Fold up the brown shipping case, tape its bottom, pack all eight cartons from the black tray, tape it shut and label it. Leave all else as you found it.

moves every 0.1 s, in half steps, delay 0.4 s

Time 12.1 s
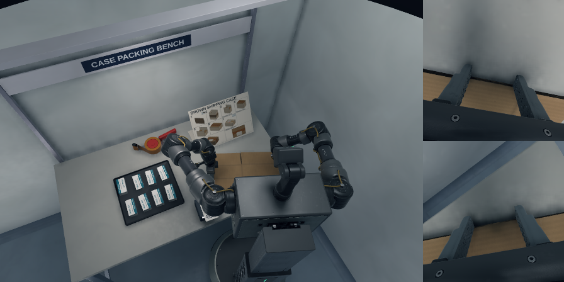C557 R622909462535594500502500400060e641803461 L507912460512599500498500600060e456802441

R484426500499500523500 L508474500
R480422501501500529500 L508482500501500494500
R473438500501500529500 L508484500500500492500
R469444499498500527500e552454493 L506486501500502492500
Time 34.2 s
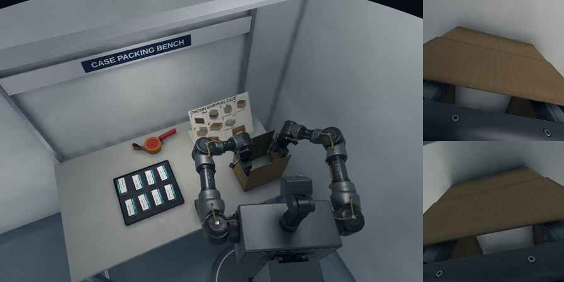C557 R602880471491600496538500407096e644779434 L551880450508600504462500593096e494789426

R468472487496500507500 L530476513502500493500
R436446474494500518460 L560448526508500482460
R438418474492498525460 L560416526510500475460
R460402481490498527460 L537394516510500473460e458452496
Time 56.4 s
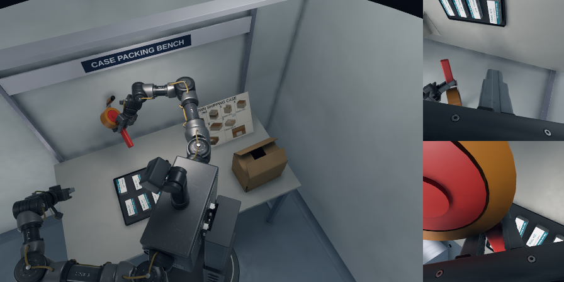C557 R375833484451583474553553566022e471768503 L339820391521575562404529497000e355763292

R467456465467518510500
R467456465466516511500
R465456465466514511500
R464456463465514509500
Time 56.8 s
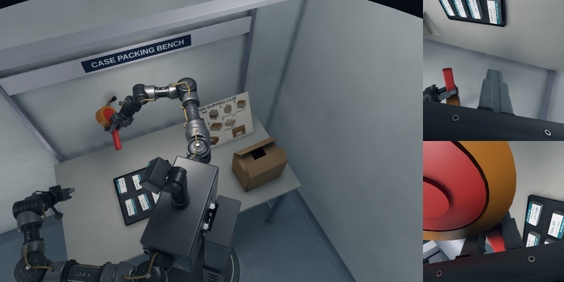C557 R367825477437572470558569543022e473770503 L339820391521575562404529497000e355763292

R466456463465514509500
R467454465467514510500
R469456464466514511500
R467454467465514509500
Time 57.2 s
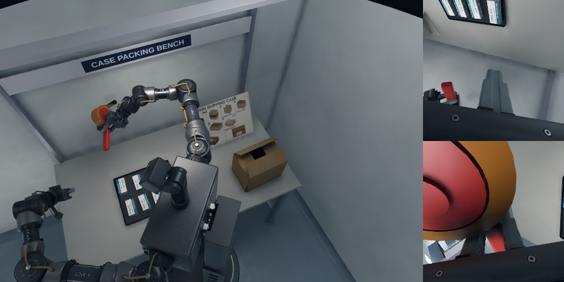C557 R359815469428557461557581514022e471773503 L339820391521575562404529497000e355763292

R465452465465514509500
R460448464467516508500
R460446462467516508500
R457446461465514509500e467512490
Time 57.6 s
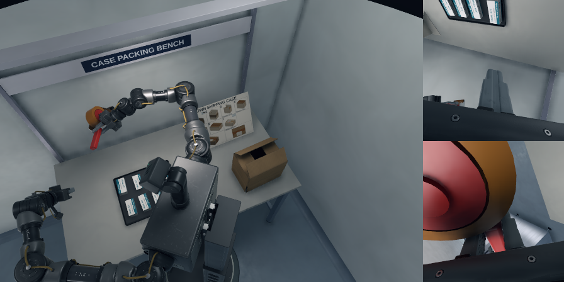C557 R352806462421542456553584486022e469777502 L339820391521575562404529497000e355763292

R462450464465508509500e469514489
R467454467463504509500e470518489
R470462470463500507500
R472464472462496505500
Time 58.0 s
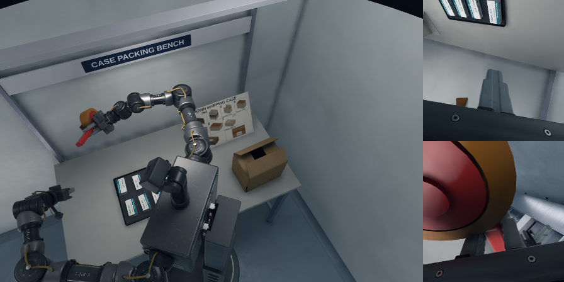C557 R344797456415528456546580462022e465779501 L339820391521575562404529497000e355763292

R474464471464496505500
R474462471463496507500
R474460471463498507500
R474460471463496507500
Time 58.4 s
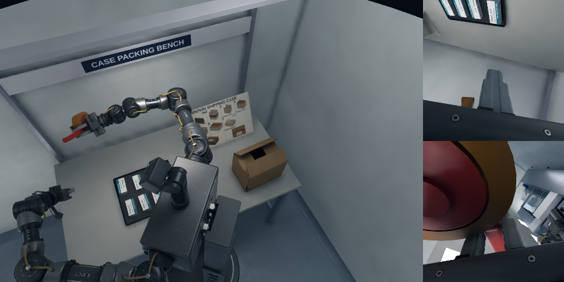C557 R337788449412511453541568440022e459783499 L339820391521575562404529497000e355763292

R472458472463496507500
R471458472462496505500
R470456470462498505500
R470456470462498505500
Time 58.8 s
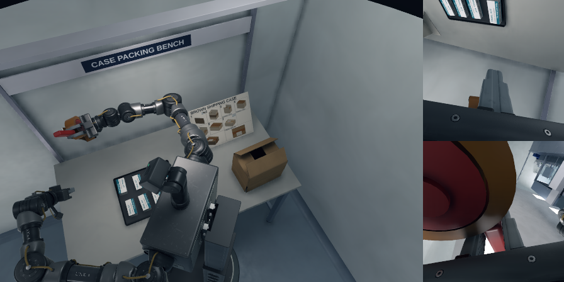C557 R331781443414494450541550424022e452790495 L339820391521575562404529497000e355763292

R470456468463496507500
R472460472465496507500
R483474481476498504500
Re492502492
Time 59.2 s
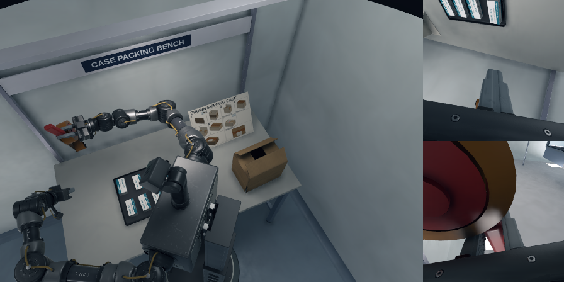C557 R325773437416477451542529414022e444796489 L339820391521575562404529497000e355763292

hold
hold
hold
hold
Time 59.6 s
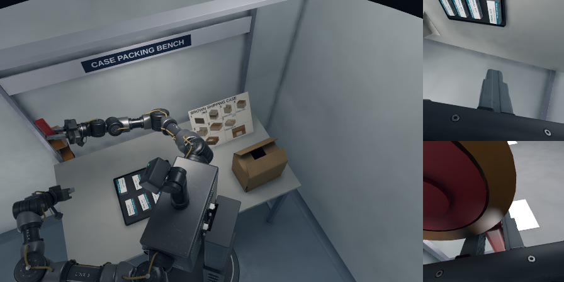C557 R319765432418463457543509410022e436802481 L338820391521575562404529497000e355763292

hold
R501496494
hold
hold
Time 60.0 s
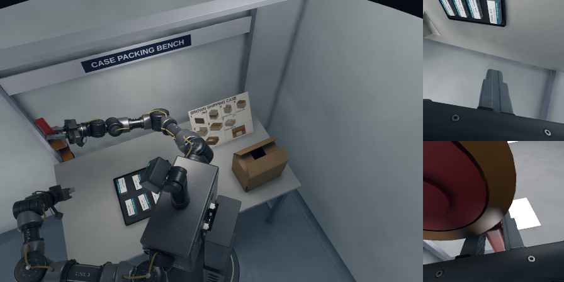C557 R319765432418463457543508410022e436802481 L339820391521575562404529497000e355763292

hold
hold
B497500497
B489500486
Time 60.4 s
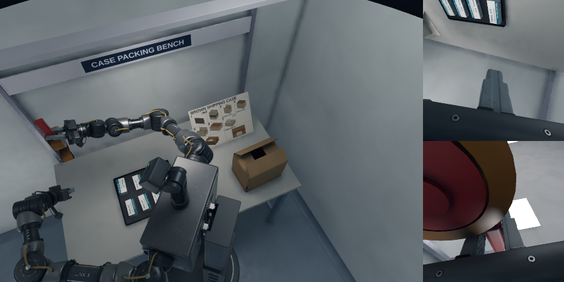C557 R319765431418463457543508410022e436802481 L339820391521575562404529497000e355763292

B477501471
R513492503 L511494503 B466501457
R522490505 B456502446
B448503436
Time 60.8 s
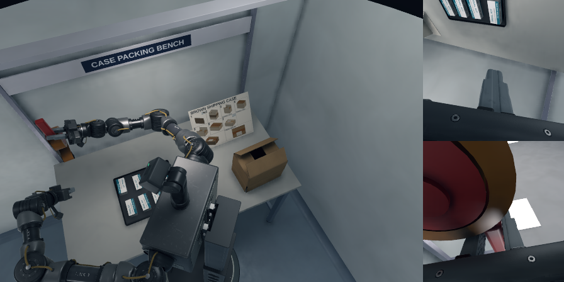C557 R321766433417463458542508410022e440802481 L340820393523575562405530499000e356763294

R517490496 L516492496 B444504430
R508492492502502501500 B441504428
R499496494 B443504431
B446503436
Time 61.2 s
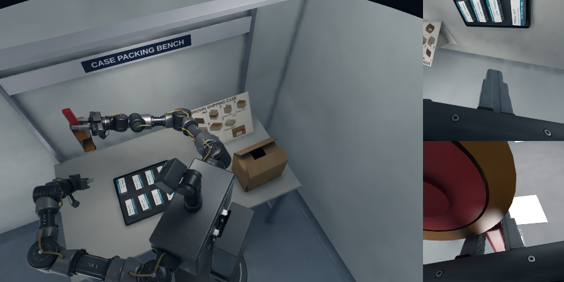C557 R355766453411463472527508404022e480802480 L367820409532575557406530514000e366763308

B453503443
R495498495 L495500497 B461502452
B471501465
R493500498 L493502498 B482501480
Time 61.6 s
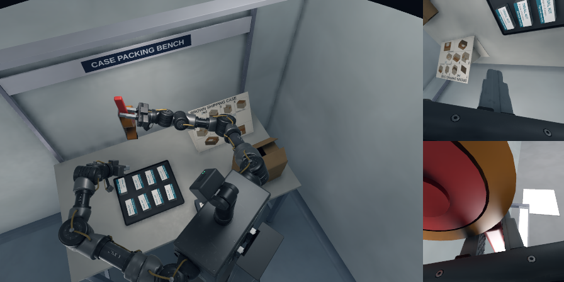C557 R406765467407463492505509401022e532802468 L408820422543575549411529534000e385763325

R485502499500498500500 B493500491
R484502500 B500500493
B502500485
L500500500 B503500474
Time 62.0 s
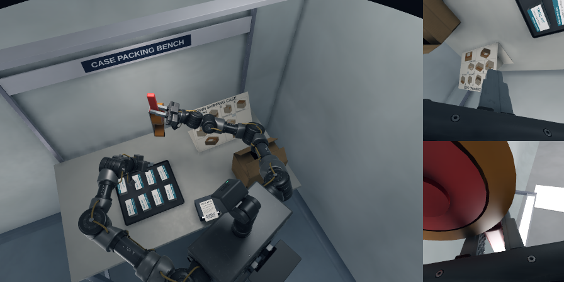C557 R433764470407463502494509401022e556802459 L430819425548576544415529544000e395763331

R513496503 L510496500 B503500465
B503500457
R506498501 L506498501 B504500449
R500498498 B505500442
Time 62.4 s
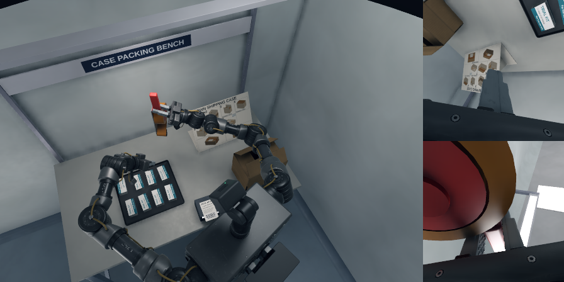C557 R436765474407463506491509401022e563802456 L433820430551575542417530547000e396763337

R498498500 B506500437
L502500501 B506500431
R506496499 B506500426
B507500423
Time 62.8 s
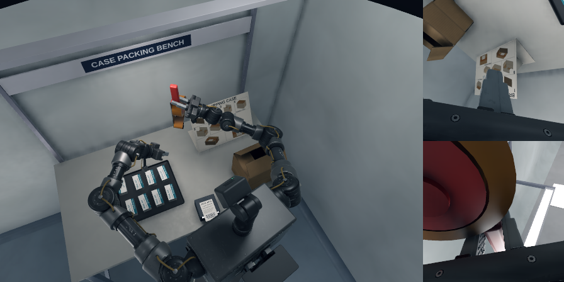C557 R463765488409463520476509403022e584802452 L452820445556575534425529559000e401763359

R505496497 B507500420
B507500419
B507500418
B507500420
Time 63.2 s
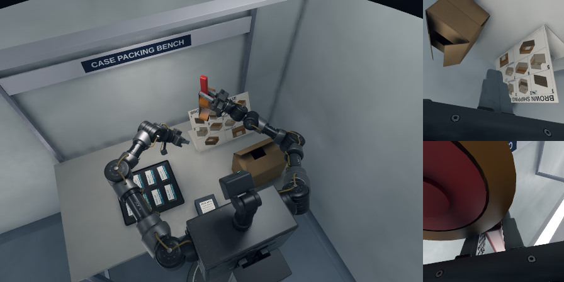C557 R496765501414463536458509410022e605802443 L477820460562575523438529572000e409763381

R499496496502502500500 B506500421
B506500425
B506500428
B506500433
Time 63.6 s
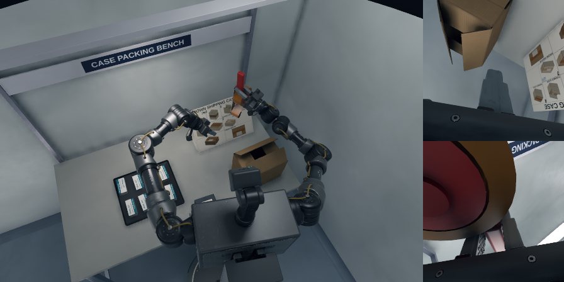C557 R541765507426463556437509423022e633802425 L513820472565575507457529585000e428763412

B506500439
L498498499 B505500448
R496496499 B504500455
B503500463
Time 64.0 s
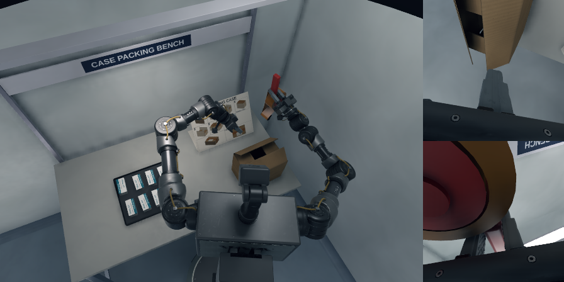C557 R583765503441463571421509439022e654802402 L548820475565575492477529593000e452763436

L496498499 B503500473
R494496499 B502500481
R494496501500498500500 L494500501 B501500490
R494498501
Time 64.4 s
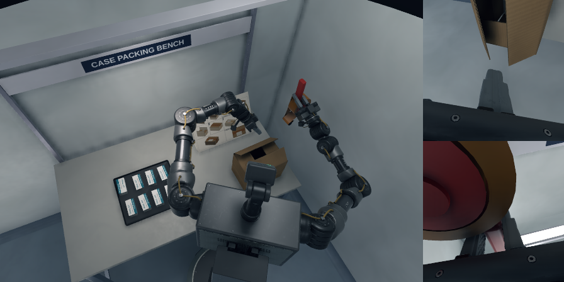C557 R613765494453463580412509453022e668802379 L574820472563575482493529595000e476763451

hold
R496496499
hold
hold
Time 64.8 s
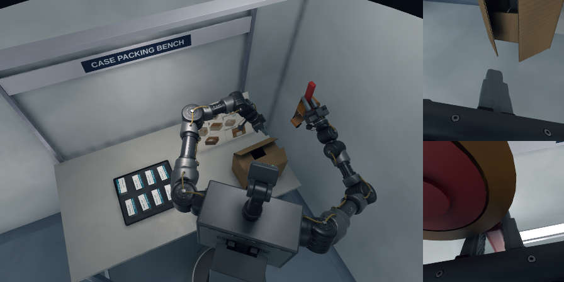C557 R619765491456463582411508456022e670802375 L579820471562575479496529596000e480763454

L500500498502502500540
R500504498 L497502497512512499540
R500508498 L494504493522522499540
R500512498 L494506493526526498540
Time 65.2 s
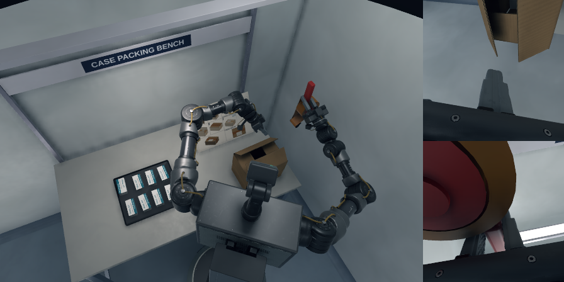C557 R619765491456463582411509455022e670802375 L579820471562575479496529596000e480763454

R499512496 L494508493526526498540
R499512496 L494508493526528498540
R500512498 L494506493528528497540
R500512498 L494504493528528497539
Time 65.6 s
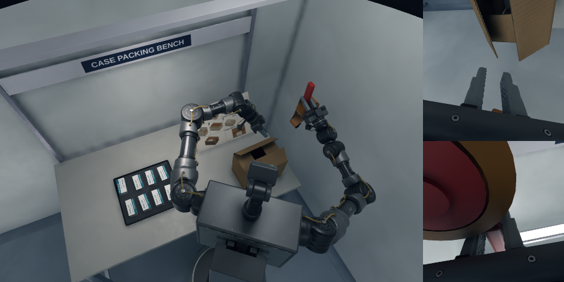C557 R619767491456463582411509455022e669803375 L578821471561577481507519598029e480762454

R500512498 L494504493528526497500
R500512498 L494504493528526497500
R500512498 L494504493526528498500
R500512498 L496504493526528498500
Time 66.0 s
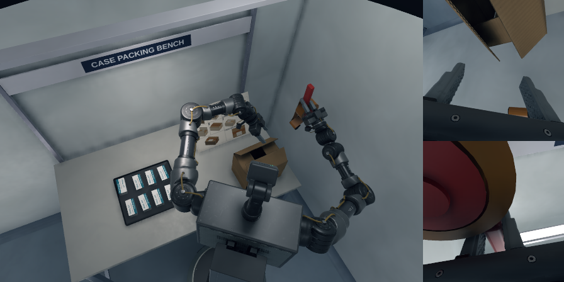C557 R619770491456463582411509455022e669805374 L577823469559580485529497596094e479759454

R500512498 L496506491527528500500
R500512498 L493508489527530502500
R500512498 L493508489525530502500e503480497
R500512498 L494508491525530500500
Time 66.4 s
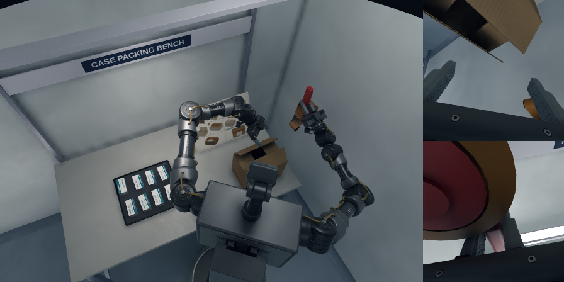C557 R619773491456463582411509455022e669806374 L576823468558581488544481587104e478758454

R499512496 L494506491525528500500
R500510498 L494508491525528502500
R500510498 L494506491525530502500
R501512498 L494506491525530502500
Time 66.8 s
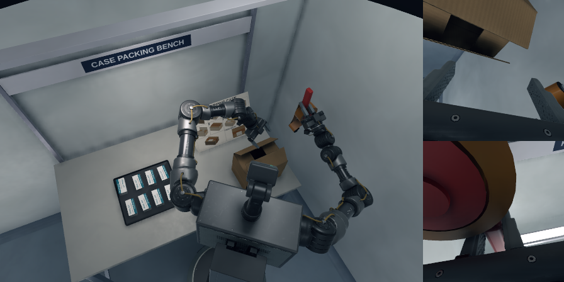C557 R619777491456463582411509455022e668808373 L575825466555583492564464568104e478754453

R501512498 L492506494525530502500
R501512498 L492506494525530502500
R500510498 L494506493523530503500
R498512499 L494506491523530503500
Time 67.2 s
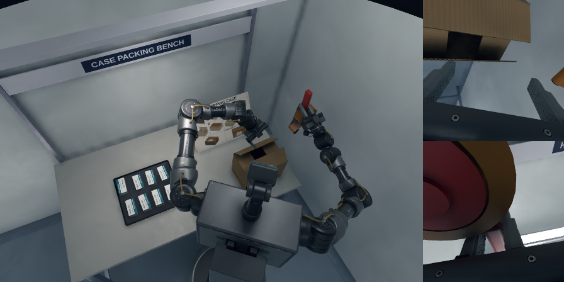C557 R619779490456463582411509455022e668809372 L574827465553585496576455546104e478752453

R497512497 L494506491524530504500
R499512496 L494506491524530504500e509480496
R501512498 L494506491522530505500
R500512498 L494506491522532505500
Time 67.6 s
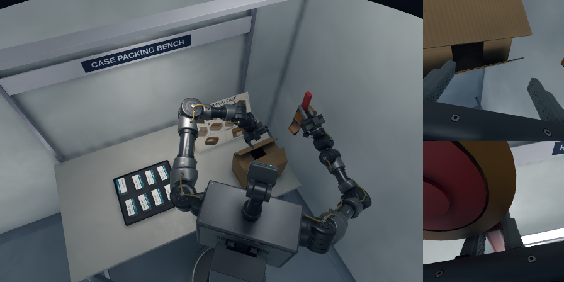C557 R620782490456463582411509455022e667811372 L573828464551586500584450523104e478750452

R500512498 L494508491524532506500
R500512500 L494506491524530506500
R500512500 L492506492524530504500
R500512498 L491506490522532505500
